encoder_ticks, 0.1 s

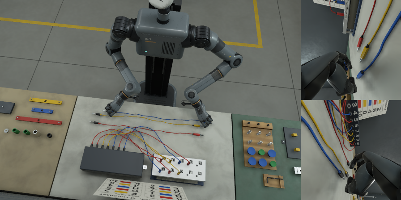R joints -16 23 -36 114 -55 -83 39, 413 -283 40, 3 -72 -69, 97 -14 20, 13, tips 17 26 107, 26 66 109, 6 44 75, -13 40 66. L joints -6 59 -48 121 -31 -91 63, 406 366 38, 2 72 -70, -97 -16 -20, 13, tips 17 -26 108, 26 -67 109, 6 -44 75, -13 -40 66. Torso joints 730. Base. Camera 965 22 1394, -44 -3 -90, -12 99 3
1866,2311,1635,3345,1420,1101,2495,13,17,26,107,26,66,109,6,44,75,-13,40,66,1977,2716,1499,3421,1699,1013,2765,13,17,-26,108,26,-67,109,6,-44,75,-13,-40,66,730,0,0,2048

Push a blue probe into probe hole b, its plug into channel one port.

1864,2311,1634,3348,1419,1100,2494,13,17,26,107,25,67,109,6,43,74,-13,40,66,1977,2716,1499,3421,1700,1013,2764,13,17,-26,107,26,-67,109,6,-44,75,-13,-40,66,730,0,0,2048
